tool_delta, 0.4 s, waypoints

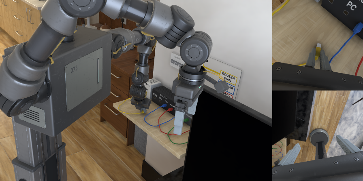R 163 449 716, 0 100 0, -45 0 -89, 110. L 100 958 1606, 22 87 45, 90 0 -44, 14. Base. Camera 1781, 3 46 89, 100 -6 0

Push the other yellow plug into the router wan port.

R500500500500500500500 L535493496492500515486
